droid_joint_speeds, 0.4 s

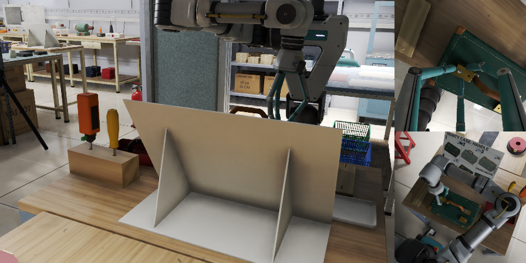R joints 107 25 -90 114 -81 92 -5, 391 5 920, 1 -4 -100, 6 -100 4, 27, tips 0 -17 198, 18 11 199, -18 12 199. Torso joints 260. Camera 1371 243 1222, -84 -43 -32, -46 89 1

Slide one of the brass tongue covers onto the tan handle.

[0.00, -0.01, -0.01, 0.00, -0.01, 0.00, 0.02, 0.93, 0.000, 0.000, 0.000, 0.000, 0.000, 0.000, 0.000, 0.000, 0.000, 0.000]
